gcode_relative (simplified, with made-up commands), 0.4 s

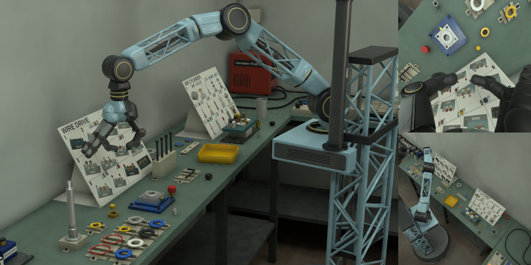R 496 694 187, -1 0 -100, 47 88 -1, 27, tips 0 -27 158, 30 124 157, 0 24 160, -30 119 162. Base. Camera -812 2098 809, 55 -78 -28, -82 -57 -1

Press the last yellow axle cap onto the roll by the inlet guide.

G91 G1 X-7.7 Y63.2 Z-54.2 A-0.4 B-0.1 C14.1 S27.1
